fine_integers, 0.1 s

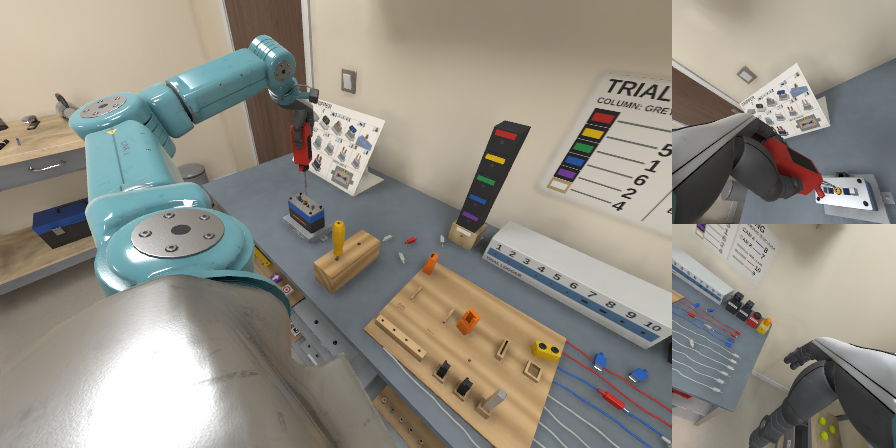R 369 -448 405, 0 0 -100, 100 0 0, 96, tips 15 -12 123, 21 106 124, 4 106 125. L 339 705 308, -2 3 -100, -70 -72 -1, 36, tips 13 -20 124, 20 -70 126, 4 -71 126. Base. Head 61 40. Camera 87 74 585, 37 67 -65, 87 -49 0
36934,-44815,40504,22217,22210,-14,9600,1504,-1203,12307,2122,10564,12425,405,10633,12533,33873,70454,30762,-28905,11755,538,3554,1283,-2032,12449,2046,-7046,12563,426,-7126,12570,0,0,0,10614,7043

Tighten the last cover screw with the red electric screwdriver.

36915,-44853,40493,22217,22213,-3,9600,1500,-1198,12309,2123,10560,12426,403,10630,12534,35422,67811,30413,-28245,13456,478,2080,1824,-5862,11045,1993,-4672,11770,437,-5660,12069,2,2,0,10610,7047
